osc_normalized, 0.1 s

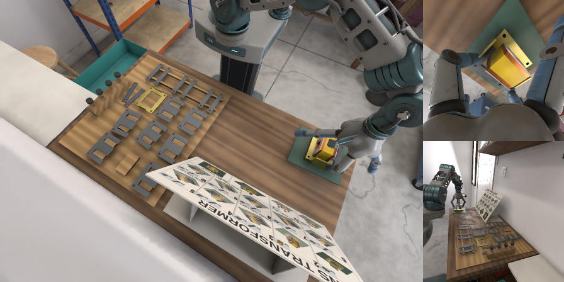R 369 552 48, 0 1 -100, -100 -4 0, 78, tips 0 -48 157, 127 0 135, 0 49 158, -104 0 152. Base. Camera 758 335 617, -37 -21 -91, -51 86 1

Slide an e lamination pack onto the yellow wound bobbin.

[-0.001, 0.012, 0.007, 0.000, 0.000, 0.000, 0.02, 0.000, 0.000, 0.000, -0.006, 0.000, 0.006, 0.000, 0.001, -0.007, -0.021, 0.000, -0.015, 0.000, 0.000, 0.000]
